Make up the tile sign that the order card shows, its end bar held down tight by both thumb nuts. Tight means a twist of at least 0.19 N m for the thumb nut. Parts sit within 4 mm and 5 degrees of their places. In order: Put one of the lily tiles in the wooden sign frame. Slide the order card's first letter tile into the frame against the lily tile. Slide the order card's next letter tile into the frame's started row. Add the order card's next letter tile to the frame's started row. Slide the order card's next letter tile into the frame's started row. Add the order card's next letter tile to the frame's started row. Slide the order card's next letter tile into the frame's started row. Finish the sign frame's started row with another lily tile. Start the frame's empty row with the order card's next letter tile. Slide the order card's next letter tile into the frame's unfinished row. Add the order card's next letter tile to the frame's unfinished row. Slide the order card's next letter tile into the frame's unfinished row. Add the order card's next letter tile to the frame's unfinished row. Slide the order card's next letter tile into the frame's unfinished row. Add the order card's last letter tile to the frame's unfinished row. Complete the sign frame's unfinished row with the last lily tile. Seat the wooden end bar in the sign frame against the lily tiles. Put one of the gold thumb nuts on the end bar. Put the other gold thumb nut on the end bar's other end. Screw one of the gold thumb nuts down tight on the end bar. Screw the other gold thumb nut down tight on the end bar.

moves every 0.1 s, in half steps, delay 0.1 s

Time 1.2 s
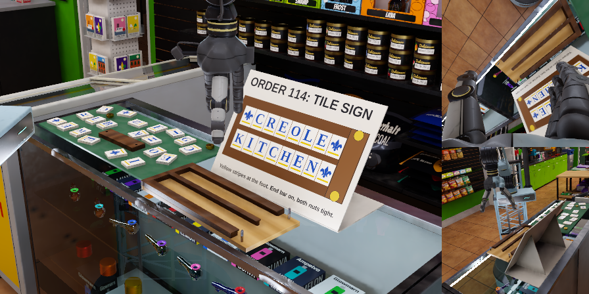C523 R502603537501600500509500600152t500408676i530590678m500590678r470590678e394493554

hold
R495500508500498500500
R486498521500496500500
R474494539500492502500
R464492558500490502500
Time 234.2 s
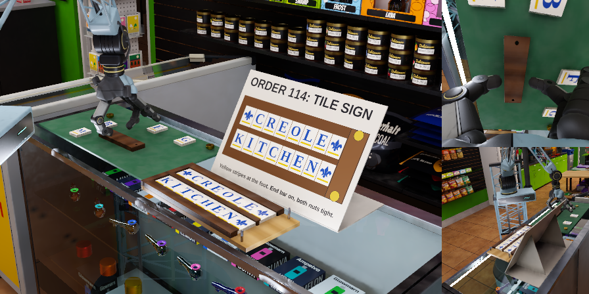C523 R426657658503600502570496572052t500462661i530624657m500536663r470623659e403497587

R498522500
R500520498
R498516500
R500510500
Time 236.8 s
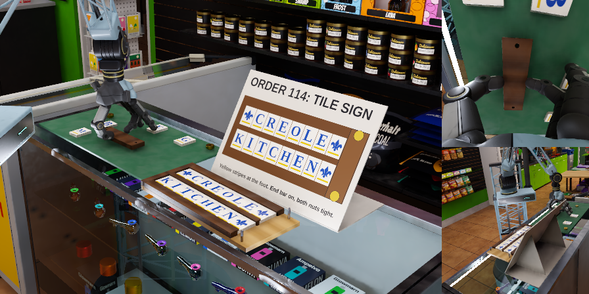C523 R425660658503600502570496571039t500467658i530603672m500529660r470609669e405499590

R521452472500492500500
R535454454500484500500
R549464435500478500500
R561472418500472502500e476486443
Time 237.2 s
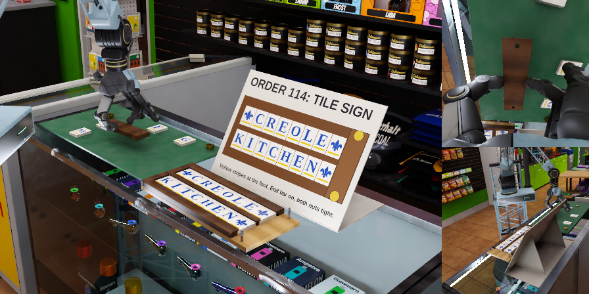C523 R431651652503600503565496576039t500467658i530600674m500529660r470607671e400494581

R568482411500470502500e479488449
R570486409500468500500e492496445
R570492407500466500500e509508433
R575498401500464500500
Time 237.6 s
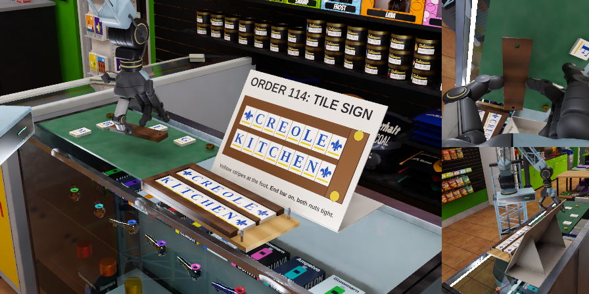C523 R444647634502600504547496588039t500467658i530600674m500529660r470607671e396492569

R577500400500464500500
R580500396500464500500
R582500392500462500500
R584500392500460500500
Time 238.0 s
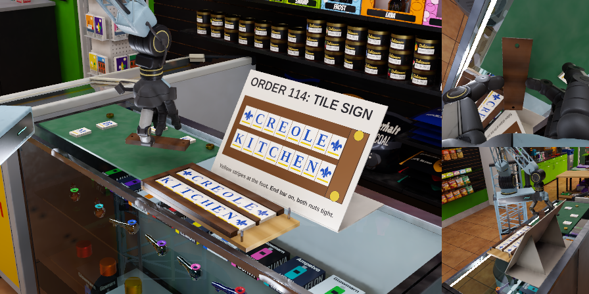C523 R460647613501600505522495597039t500467658i530600674m500529660r470607671e400497553

R582500392500460500500e520542410
R582500392498462498500e520546412
R582500392500462498500e519548416
R584500392500462498500e518550424
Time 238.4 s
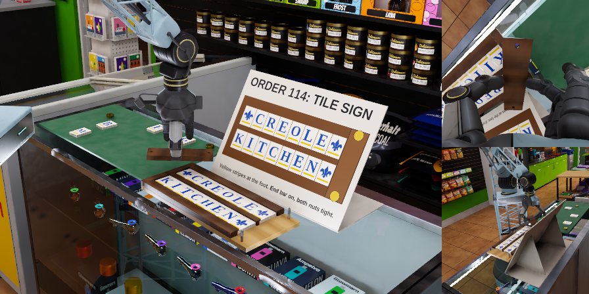C523 R476647591500600505495495600039t500467658i530600674m500529660r470607671e404505534

R584500392500460500500e518554428
R584500392498460500500e519558432
R584500392498462498500e521560436
R582500394500464498500
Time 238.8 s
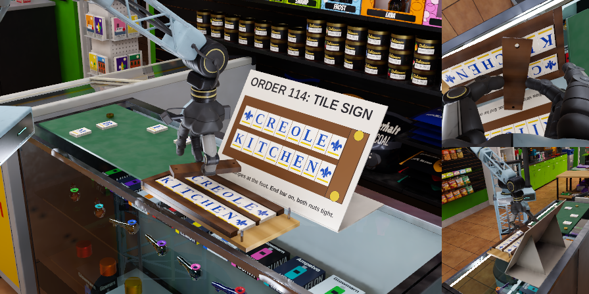C523 R493647569498600505467494594039t500467658i530600674m500529660r470607671e408516518

R579500398500464498500
R572500407498466500500
R565504419498470500500
R551514437498476498500
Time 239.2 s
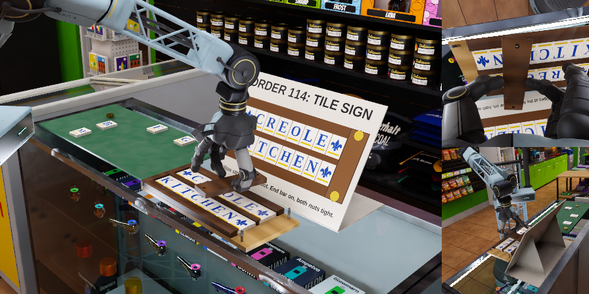C523 R508647548497600505445494583039t500467658i530600674m500529660r470607671e412529507

R539526452498482498500
R525528471498488498500
R516522486
R505512494
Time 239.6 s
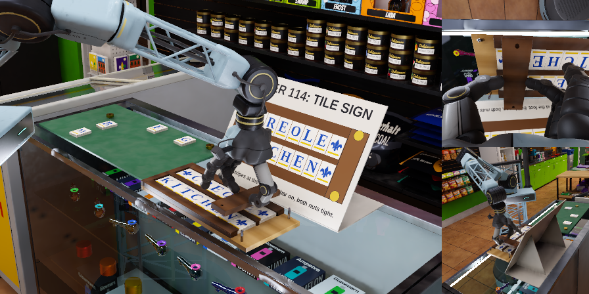C523 R516652539496600505435494576039t500467658i530600674m500529660r470607671e416537503

R500502498
hold
hold
R500500500500498500500
hold
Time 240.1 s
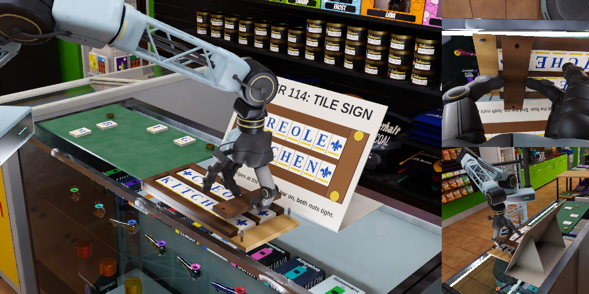C523 R516653539497600504435495576039t500467658i530600674m500529660r470607671e417538503

hold
hold
R502492484500500496500
R509490469501498494500e486504480
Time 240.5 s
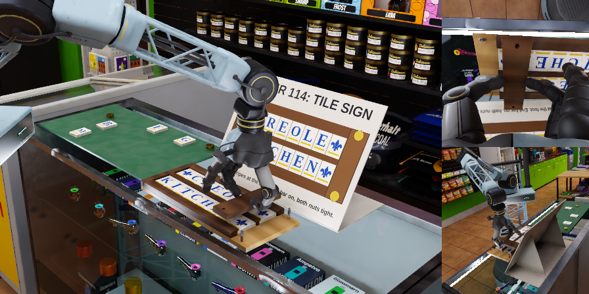C523 R516653539497600504435495575039t500467658i530600674m500529660r470607671e417538503

R525494454
R543504454
R544510461
R533508469
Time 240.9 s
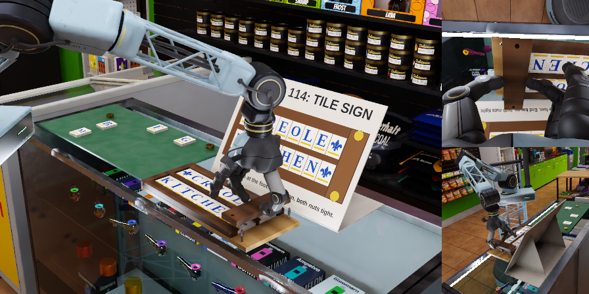C523 R522652530499600505434496575039t500467658i530600674m500529660r470607671e416542500

R516506478
R509506487500500498500
R505504494
hold
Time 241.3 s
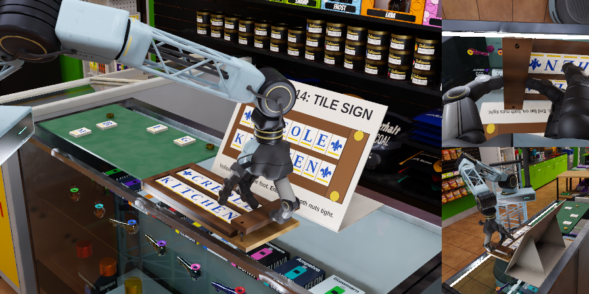C523 R526654526500600505434496575039t500467658i530600674m500529660r470607671e419546499

hold
hold
R500502500
R500504500
R500506500
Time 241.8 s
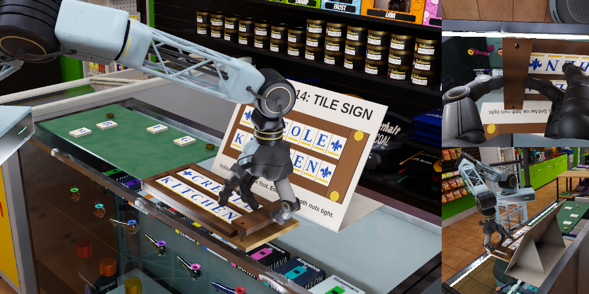C523 R526654526500600505434496575039t500467658i530600674m500529660r470607671e419546499

R500508500
R500508500
R500508502
hold
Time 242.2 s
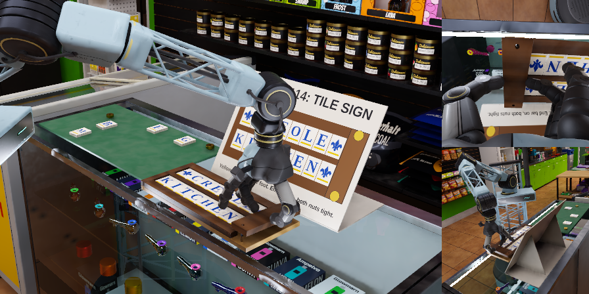C523 R526656526500600505434496575039t500467658i530600674m500529660r470607671e420547499

R498502500
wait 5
R500500500
R500500500500502500500
R500500500500500500500
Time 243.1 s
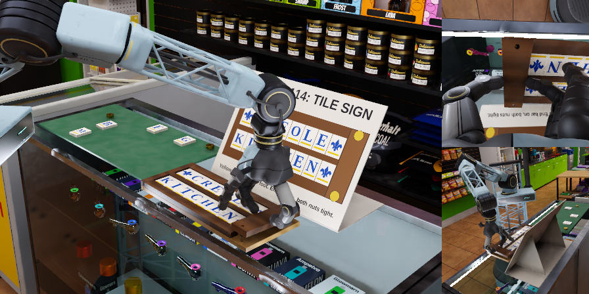C523 R526656526500600505434496575039t500467658i530600674m500529660r470607671e420547499

R500500498500496500500
R500500500500498500500
R500500500500502500500
R498500502500504500500
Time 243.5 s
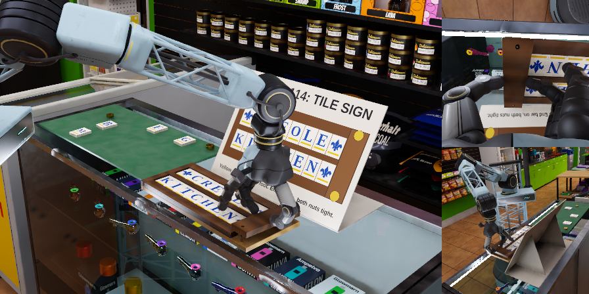C523 R526657526500600505434496575039t500467658i530600674m500529660r470607671e420547499

hold
hold
R500500500500498500500
hold
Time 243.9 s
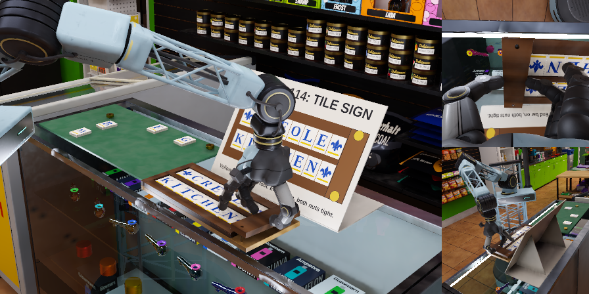C523 R526657526500600505434496575039t500467658i530600674m500529660r470607671e420547499

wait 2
R500504500
R500510500
R500516500
R500516500
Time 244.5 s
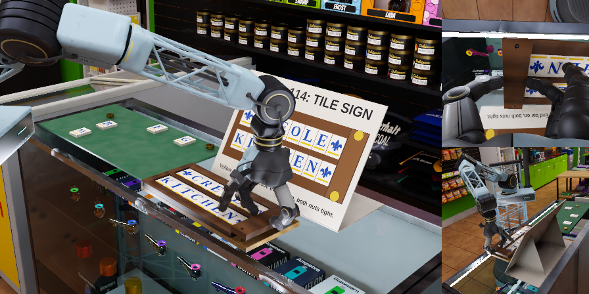C523 R526658526500600505434496575039t500467658i530600674m500529660r470607671e420547499

R500512500
R500510502m500496499r500503498
Rt500501500m500499500r500501499
Rt500499500m500500501r500501500
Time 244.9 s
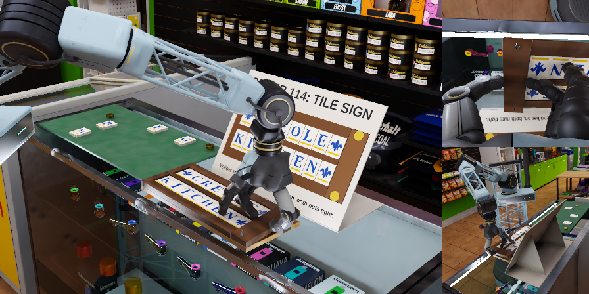C523 R526660526500600505434496575039t500467658i530600674m500529660r470607671e420548499

Rm500501501
Rt500499500m500502501r500502499
Rt500498500r500501500
R500506500t500496500m500504500r500499501
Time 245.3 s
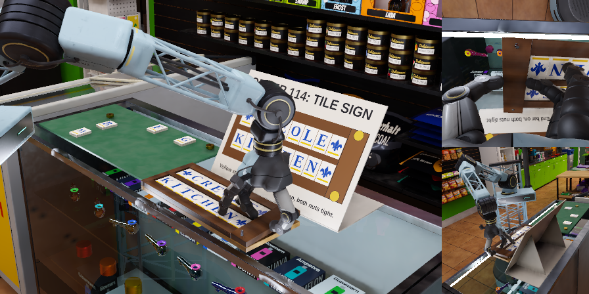C523 R526660526500600505434496575041t500466658i530600674m500530660r470606671e421549499

Rt500493504i500506496m500507503r500505496
Rt500496502i500513493m500507504r500511492
Ri500515491m500503502r500513491
Ri500519486m500501501r500511492
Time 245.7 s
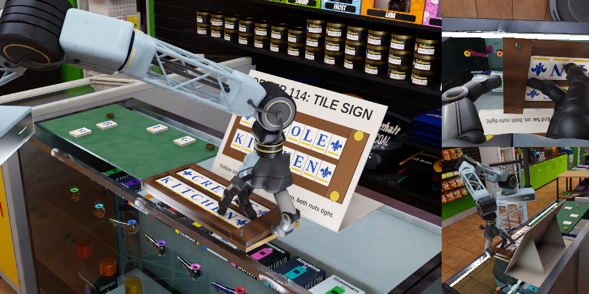C523 R526661526499600505434495575052t500461660i530607670m500536662r470611668e421549499

R500498500t500501500i500511491r500507494
R500494500i500509492r500506495
Ri500503497m500502501
Ri500502498m500501500r500502498
